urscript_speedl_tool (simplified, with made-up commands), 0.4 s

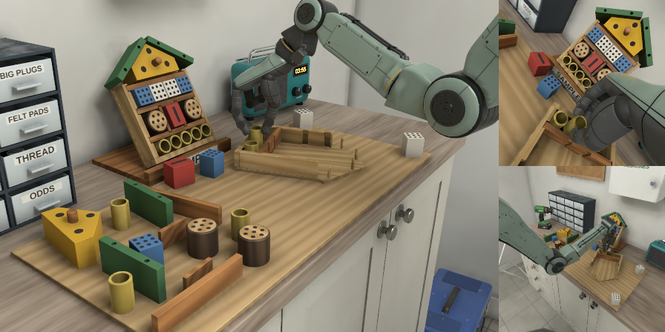R 13 377 1076, 2 100 -1, -95 2 31, 21, tips 20 34 148, 31 73 150, 8 76 150, -14 51 67. Base. Camera 469, 0 40 92, 100 0 0

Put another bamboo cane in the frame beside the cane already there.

speedl(in_tool([0.001, 0.000, 0.026, 0.00, 0.00, 0.00]), a=5)
rq_move(241)
set_thumb([0.000, 0.000, 0.000])
set_index([0.000, 0.000, 0.000])
set_middle([0.000, 0.000, 0.000])
set_ring([0.000, 0.000, 0.000])
set_base([0.000, 0.000, 0.000])
